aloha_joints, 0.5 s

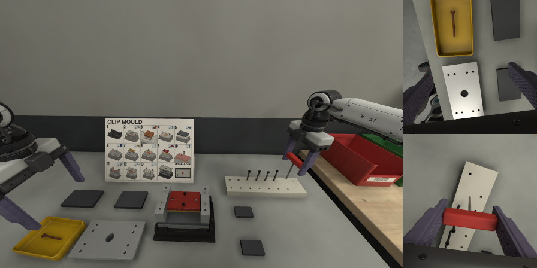R joints 98 49 -95 71 -86 93 -77, 554 -373 147, 1 0 -100, -99 -15 -1, 75. L joints 107 77 -96 109 -83 99 -60, 396 399 175, 0 0 -100, 100 -3 0, 128. Torso joints 395. Base. Camera 160 -1 527, 86 -1 -51, -1 -100 0
[1.868, 1.350, -1.669, 1.901, -1.445, 1.730, -1.047, 1.00, 1.712, 0.856, -1.654, 1.232, -1.499, 1.620, -1.344, 0.59, 0.395, 0.000, 0.000, 0.000]

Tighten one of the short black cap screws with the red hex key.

[1.870, 1.349, -1.667, 1.901, -1.444, 1.732, -1.046, 1.00, 1.783, 0.758, -1.639, 1.443, -1.424, 1.669, -1.378, 0.51, 0.394, 0.000, 0.000, 0.000]
